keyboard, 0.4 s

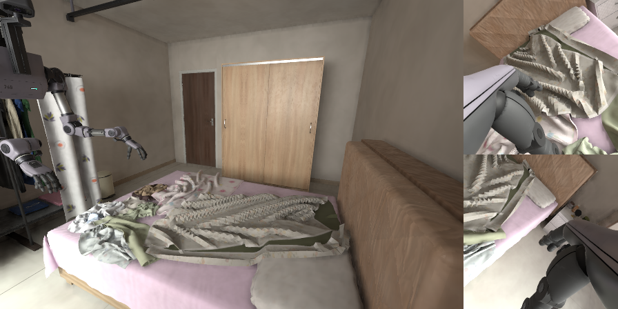R -874 393 850, 0 100 0, 99 0 -17, 96, tips 15 -12 123, 26 105 124, 5 106 125, -16 106 122, -40 102 103. L -709 395 1379, 0 100 0, -99 0 12, 96, tips 15 12 123, 26 -105 124, 5 -106 125, -16 -106 122, -40 -102 103. Base. Camera 1380, 0 25 97, 100 -1 0

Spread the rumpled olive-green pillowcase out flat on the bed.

B 40 -110 13.3
